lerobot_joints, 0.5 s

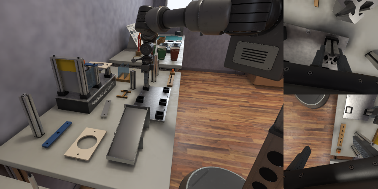R joints 136 6 -129 107 -46 35 -139, 485 -90 1157, 0 0 -100, 54 84 0, 110. L joints 86 7 -114 59 -67 8 2, 617 139 873, 0 0 -100, 62 -79 0, 30. Torso joints 801. Base. Camera -146 775 1301, 69 -54 -47, -61 -79 1
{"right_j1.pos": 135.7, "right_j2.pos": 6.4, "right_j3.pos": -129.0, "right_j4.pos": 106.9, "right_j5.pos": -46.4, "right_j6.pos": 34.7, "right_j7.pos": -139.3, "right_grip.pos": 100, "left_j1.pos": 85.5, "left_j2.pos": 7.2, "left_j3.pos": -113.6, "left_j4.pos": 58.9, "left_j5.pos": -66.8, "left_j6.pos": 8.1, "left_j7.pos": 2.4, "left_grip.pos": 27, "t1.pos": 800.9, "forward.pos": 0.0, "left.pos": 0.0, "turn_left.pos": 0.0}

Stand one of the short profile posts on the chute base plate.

{"right_j1.pos": 135.6, "right_j2.pos": 6.4, "right_j3.pos": -129.0, "right_j4.pos": 106.7, "right_j5.pos": -46.4, "right_j6.pos": 34.8, "right_j7.pos": -139.4, "right_grip.pos": 100, "left_j1.pos": 84.1, "left_j2.pos": 6.4, "left_j3.pos": -114.3, "left_j4.pos": 56.8, "left_j5.pos": -65.7, "left_j6.pos": 8.0, "left_j7.pos": 1.5, "left_grip.pos": 0, "t1.pos": 800.9, "forward.pos": 0.0, "left.pos": 0.0, "turn_left.pos": 0.0}
